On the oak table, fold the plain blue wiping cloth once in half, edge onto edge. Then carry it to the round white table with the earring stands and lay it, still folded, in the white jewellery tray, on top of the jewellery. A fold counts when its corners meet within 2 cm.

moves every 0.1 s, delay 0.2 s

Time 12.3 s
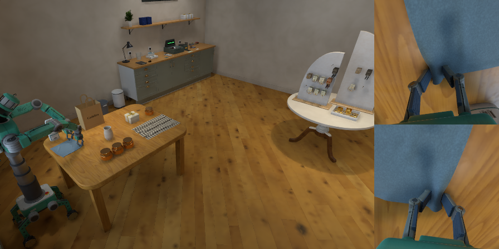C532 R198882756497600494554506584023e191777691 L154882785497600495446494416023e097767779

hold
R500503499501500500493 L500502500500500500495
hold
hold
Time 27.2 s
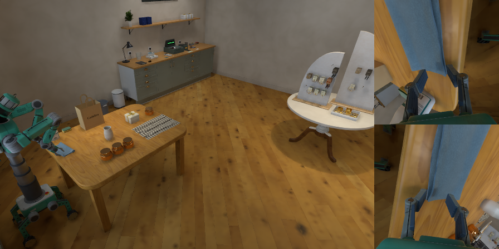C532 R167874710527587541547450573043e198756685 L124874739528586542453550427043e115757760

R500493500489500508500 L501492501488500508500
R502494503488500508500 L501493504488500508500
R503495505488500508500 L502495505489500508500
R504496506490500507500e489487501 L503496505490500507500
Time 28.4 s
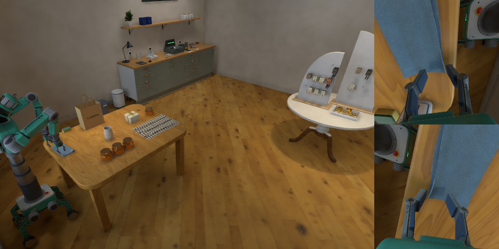C532 R169871713505600507554492584043e195742682 L127871742505600507446509416043e107737761

hold
R499502498 L499502499
R499505498 L500506499
R500508499 L500509500
R501509499 L501510500
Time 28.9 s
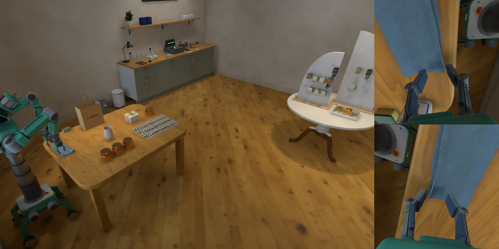C532 R169872713505600507554492584043e195743683 L126872742505600507446509416043e107739761

R500510498501500500500 L501510499501500499500
R500510498 L500510498
R500510498 L500510498
R500510499 L500510499
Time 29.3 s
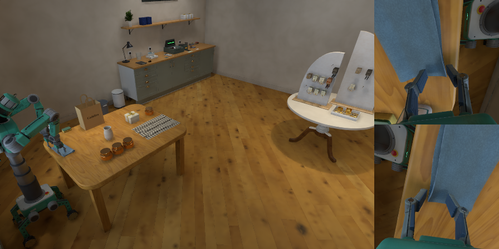C532 R169877713505600507554491584043e194747685 L127877742506600508446510416043e108745764

R500508499501500499500 L499509499
R499506498 L499506499501500500500
R499503498
L500502499
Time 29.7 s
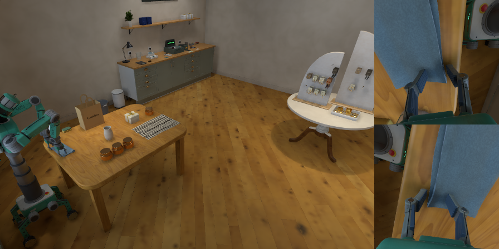C532 R170881713506600508554490584043e194750686 L127881742506600508446510416043e108749765

hold
hold
R500501499501500499496 L500502500501500499496
R500501499502500499492 L500503500502500498492
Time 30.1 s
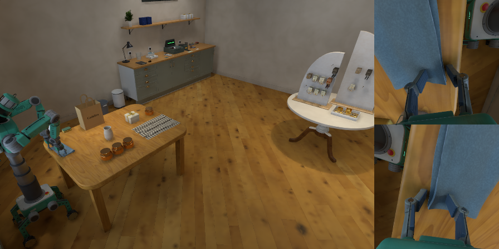C532 R169881713506599508553490584043e194751686 L127881742506599509446510417043e109749765

R500501500502500499500 L500503501502500498500
R502501502501500499493 L501503502502500499488
R502501502 L502503503
R502501502501500499495 L503503504501499499495
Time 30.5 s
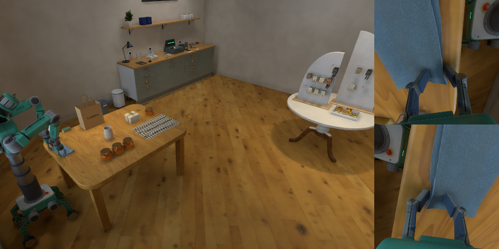C532 R169881712507599511553487584036e194751686 L127881741508599510446513417036e108750766

R502501503 L503503505
R502501502501500500496 L502503504501500499496
R502501502 L502503504502500499500
R501501501500501499496 L502503503502500499495
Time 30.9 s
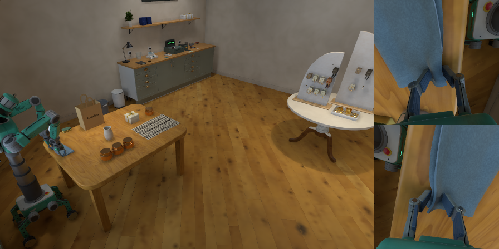C532 R170881714508599512553486584024e194751686 L127881742508599511446514417024e108750766

R502501502
R502501501501500500495 L502503502501500500495
R502501501 L502503503
R501501500500500500496 L502503503500500499495
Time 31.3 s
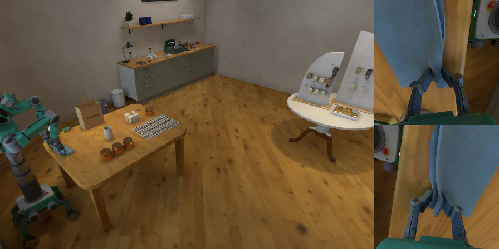C532 R171882715509599512553485583015e195751686 L128882743509599513446516417016e108751766

R502501501500500499500 L502503503
R502501501501500499497 L502503502501500499496
R503502501 L502503502
R502502501 L502503502
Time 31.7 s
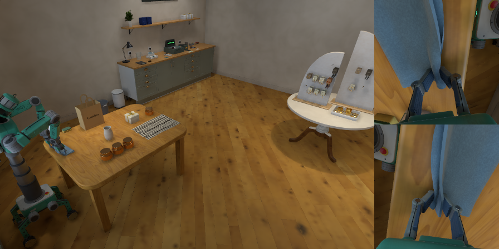C532 R171881715509599513553484583012e194751686 L129882744510599513446516417011e108751766

R502502501500500500495 L502504502500499500495
R501502500500500500495 L501504501500500500495
L500503501
hold
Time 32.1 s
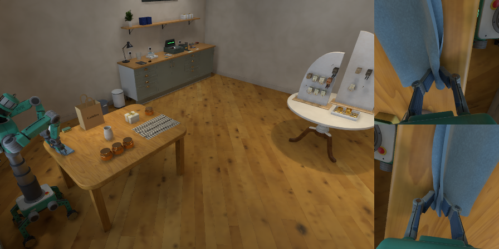C532 R172881716509599514553483583007e195752686 L129882745510598514447518417007e108751766

hold
hold
R501499500 L500501501
R501496501 L501497501
R501492503 L502493503
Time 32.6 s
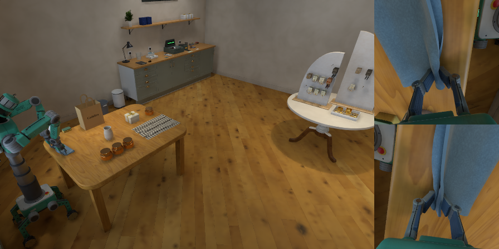C532 R172881716509599514553483583007e195751686 L129882745510598514446518418007e108751766

R502488504 L503489504
R504484506 L504484506e502482490
R505482507 L506481508e502478488
R507481508 L507479509e499476488
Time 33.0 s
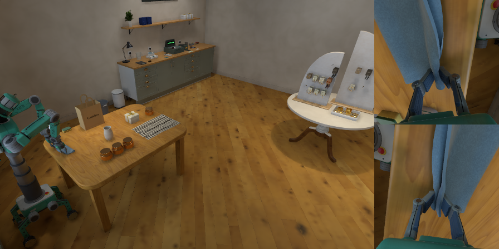C532 R173878718509599514553483583007e194748685 L130879747510598514446517417007e107748766

R508481509 L507478511500499500500
R509478511e507489491 L508477512
R511475513e511490489 L509477513
R511475513e512492488 L509476513
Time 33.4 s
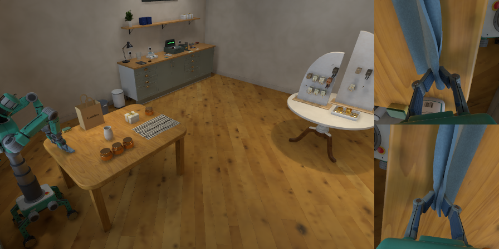C532 R176870722509599514553483583007e193742683 L134870752510598514447517417007e107737761

R510475513e513494488 L509475513e496479485
R510475511500501500500e514495488 L509474512500501500500e488484500
R511474508e513493487 L509475510e482489513
R511474504500502499500e511491487 L512476507500502501500
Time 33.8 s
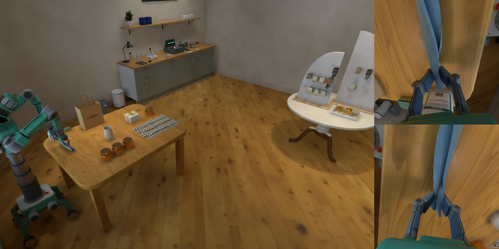C532 R181858729509599514554483583007e199736677 L139858758510598514446518417007e104724753

R512476499500503499500 L514477504500503501500
R513478497500504500500 L517478502500504500500
R514480495500505500500 L518479500500505500500
R514481494500505500500 L519479499500505500500
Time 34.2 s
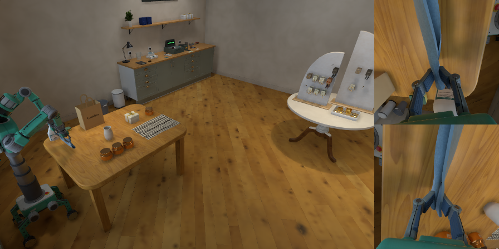C532 R186848730510599514557483580007e203730671 L145848761510599514443517420007e096722759

R512483493500504500500 L517480498500504500500
R510485492500503500500 L514484497501503500500
R508488492500503500500 L512488497501503499500
R506491494 L508492497
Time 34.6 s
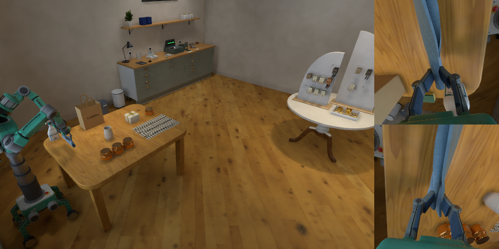C532 R191841728511599513562483577007e205727666 L152841761511599513438517423007e093721761

R504494497499502499500 L505494499500502500500
L502497499
R499498499500500500500
R499498499 L499499499
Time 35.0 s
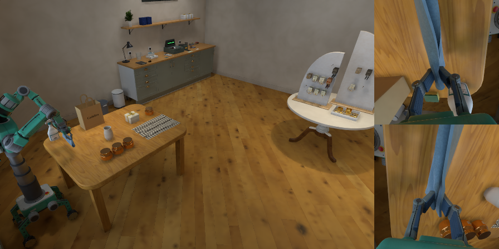C532 R194838726512599512564483575007e206724663 L156838760511598513436517425007e093721761

hold
hold
hold
hold
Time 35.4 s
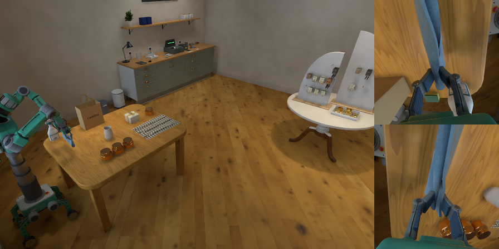C532 R194838726511599512564483575007e206724662 L156838760511598513436517425007e093721761

hold
hold
hold
hold
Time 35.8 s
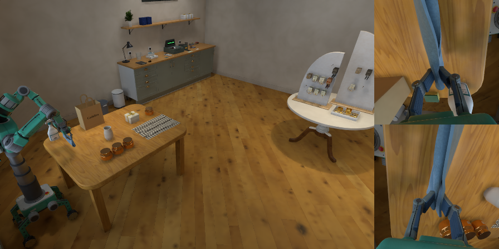C532 R194838726511599512564483575007e206724662 L156838760511598513436517425007e093721761

hold
hold
hold
hold
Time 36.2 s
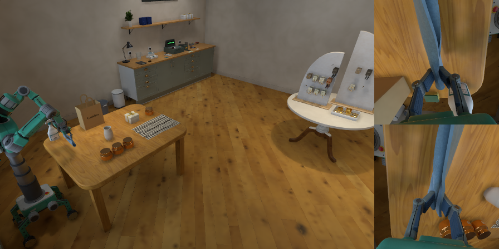C532 R194838726511599512564483575007e206724662 L156838760511598513436517425007e093721761

hold
B500499500
B500496500
B500491500
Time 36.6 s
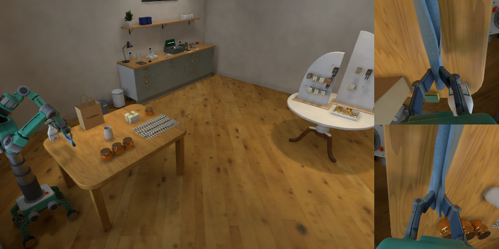C532 R194838726512599512564483575007e207724662 L156838760511598513436517425007e094721761

B500486500
B500482500
B500479500
B500475500
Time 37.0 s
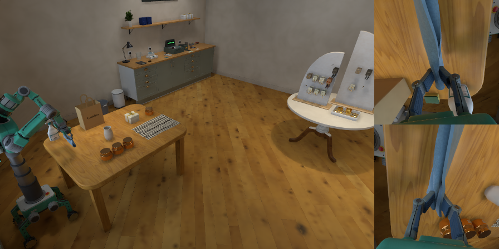C532 R197838724512599512564483575007e209724660 L158838758512598513436517425007e096721759

B500471500
B500467500
B500464500
B500460500
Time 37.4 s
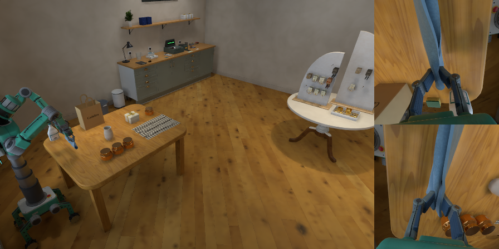C532 R206838716512599512564483575007e218724652 L168838750512598513436517425007e105721751

B500456500
B500453500
B500450500
B500447500
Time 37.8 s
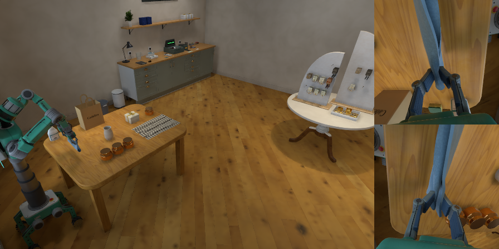C532 R219838704512599512564483575007e230724641 L181838738512598513436517425007e117721740

B500444500
B500441500
B500438500
B500436500
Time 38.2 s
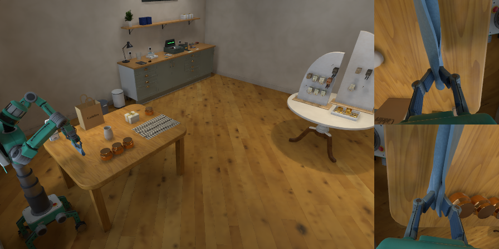C532 R237838688512599512564483575007e248724625 L199838722511598513436517425007e135721724

B500434500
B500432500
B500431500
B500429500
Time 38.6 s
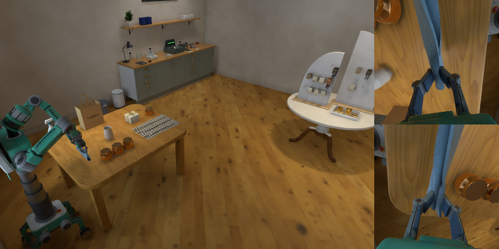C532 R261838666512599512564483575007e274724602 L223838700511598513436517425007e161721701

B500428500
B500427500
B500426500
B500425501
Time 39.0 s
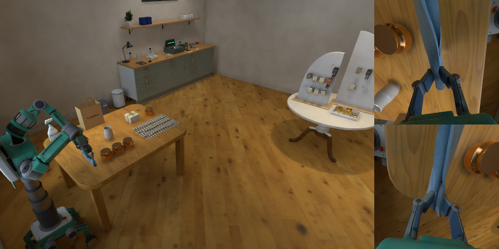C532 R282838648512599512564483575007e292724586 L243838682511598513436517425007e179721685

B500425500
B500425500
B500425500
B500426500
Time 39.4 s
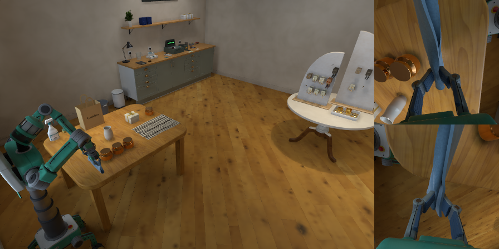C532 R309838623512599512563483575007e322724559 L271838657511598513436517425007e209721657

B500426500
B500427500
B500428500
B500429500
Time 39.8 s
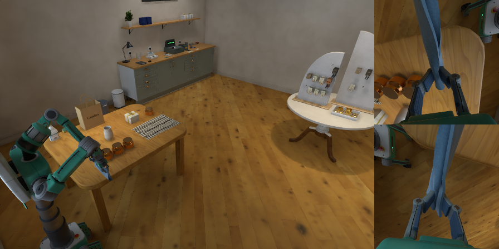C532 R331838604511599512564483575007e340724542 L292838638511598513436517425007e227721641

B500431500
B500432500
B500434500
B500437500
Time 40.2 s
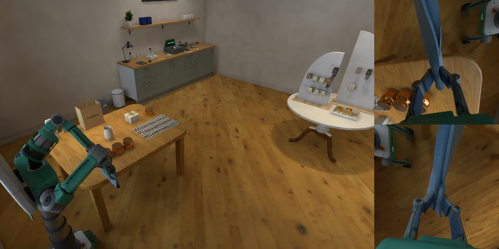C532 R354838583511599512564483575007e364724522 L316838617511598513436517425007e251721620

B500440500
B500442500
B500444500
B500447500
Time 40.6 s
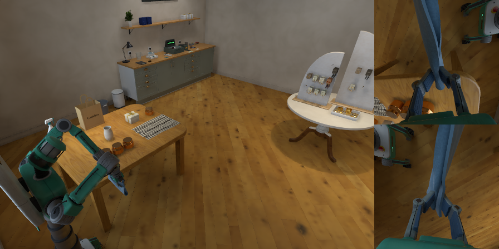C532 R375838564511599513564483575007e385724503 L336838598511598513436517425007e272721601

B500450500
B500453500
B500457500
B500460500
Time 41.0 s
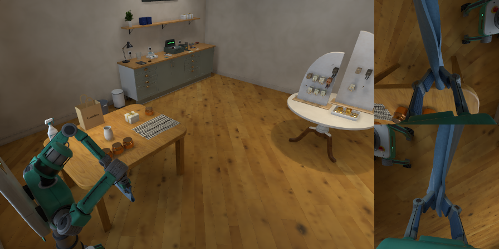C532 R392838549511599513564483575007e402724487 L354838583511598513436517425007e289721586

B500464500
B500468500
B500472500
B501475500
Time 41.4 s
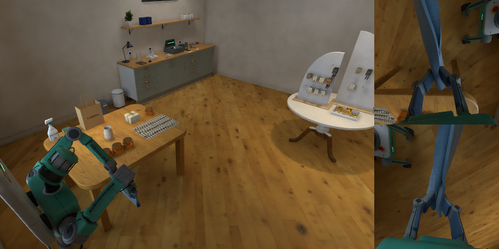C532 R405838538511599513564483575007e415724475 L366838572511598513436517425007e302721574

B501479500
B500484500
B499488500
B500492500
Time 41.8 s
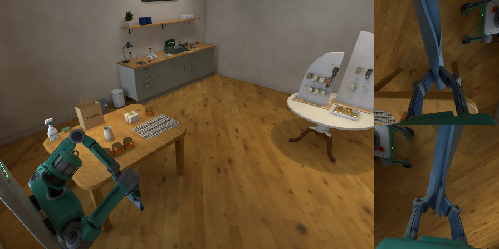C532 R413838531511599513564483575007e424724468 L374838565511598513436517425007e311721567

B500496500
hold
hold
hold
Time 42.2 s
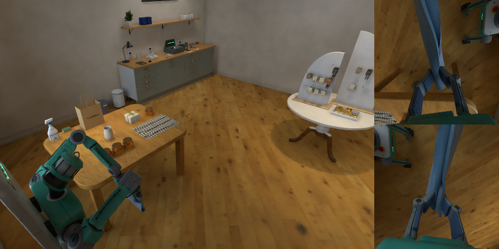C532 R415838529511599513564483575007e427724465 L376838563511598513436517425007e313721564

hold
hold
hold
hold
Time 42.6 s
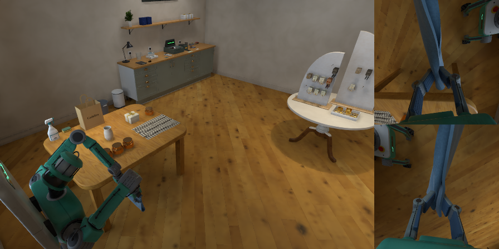C532 R414838529511599512563483575007e427724465 L376838563511598513436517425007e314721564

hold
hold
hold
B502500500
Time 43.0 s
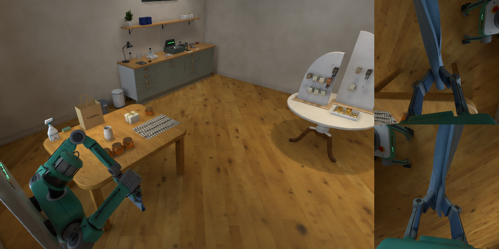C532 R414838529511599512563483575007e427724465 L376838563511598513436517425007e314721564

B505499500
B508497500
B511496500
B515496500
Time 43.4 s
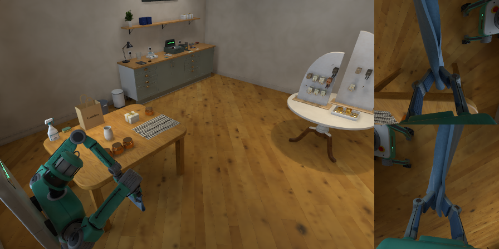C532 R415838530512599512563483575007e428724466 L377838564512598513436518425007e314721564

B519495500
B522494500
B524493500
B527492500
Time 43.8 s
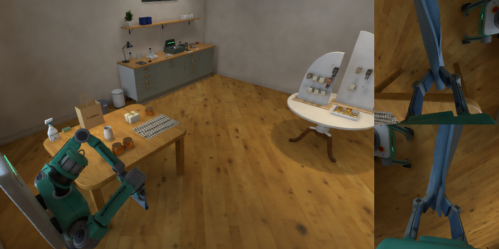C532 R422838534512599512563483575007e433724469 L383838568512598513436518425007e320721568

B531490500
B534489500
B536489499
B539489499
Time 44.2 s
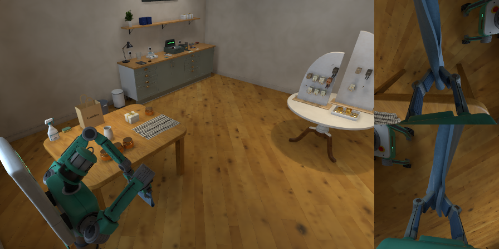C532 R434838542512599512563483575007e447724478 L396838576512598513436518425007e334721576

B542488500
B545487500
B547486500
R500499499 B550485500
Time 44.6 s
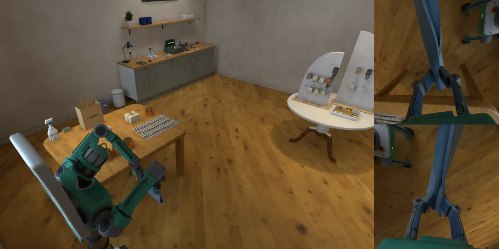C532 R448838550512599512564483575007e459724485 L410838584512598513436518425007e346721584

B552484500
B554484499
B557483499
B559483500
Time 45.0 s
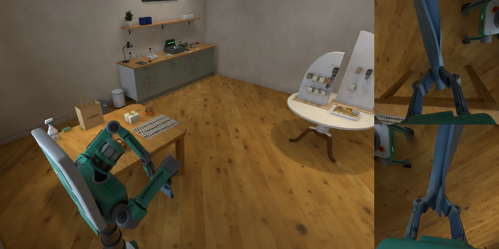C532 R468838562512599512564483575007e478724497 L430838596512598513436517425007e365721596

B561482500
B561481500
B563481500
B565481499
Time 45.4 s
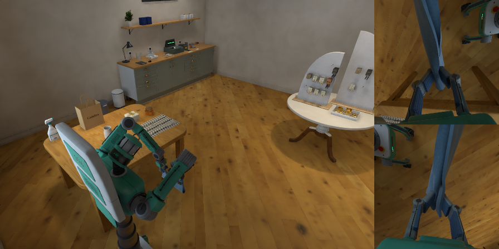C532 R492838576512599512564483575007e501724511 L454838611511598513436517425007e388721610

B567480499
B568479500
B569479500
B571479500
